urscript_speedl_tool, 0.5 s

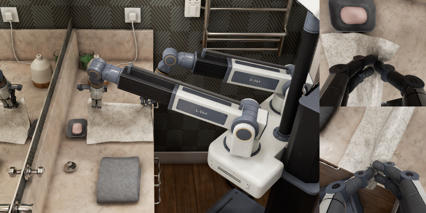R -45 1160 1451, -42 90 -13, -48 -10 87, 0, tips 0 -5 145, 12 8 147, -12 9 146. L -261 1160 1441, -11 95 28, -1 -28 96, 0, tips 0 10 145, 12 -3 146, -12 -5 146. Camera 1308, 1 63 78, 100 -1 0

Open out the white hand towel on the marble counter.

speedl(in_tool([-0.134, 0.122, 0.115, -0.33, -0.26, -0.18]), a=5) # right
rq_move(255) # right
set_thumb([0.000, 0.000, 0.000]) # right
set_index([0.000, 0.000, 0.000]) # right
set_middle([0.000, 0.000, 0.000]) # right
speedl(in_tool([-0.016, 0.108, 0.186, -0.10, 0.04, 0.00]), a=5) # left
rq_move(255) # left
set_thumb([0.000, 0.000, 0.000]) # left
set_index([0.000, 0.000, 0.000]) # left
set_middle([0.000, 0.000, 0.000]) # left
